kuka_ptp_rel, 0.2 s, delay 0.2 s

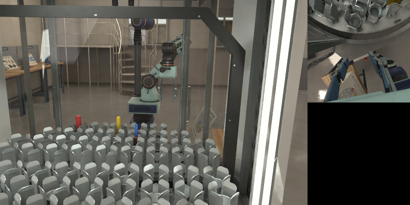R joints 8 40 -92 103 -139 -79 -11, 171 -420 444, 0 -5 -100, -99 12 0, 67. Torso joints 459. Base. Camera 214 -1937 779, -8 97 -23, 100 8 2

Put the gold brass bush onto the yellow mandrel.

PTP_REL {A1 -9.64, A2 1.83, A3 -4.25, A4 4.07, A5 0.80, A6 -0.47, A7 4.47}
GRIP(69.6)
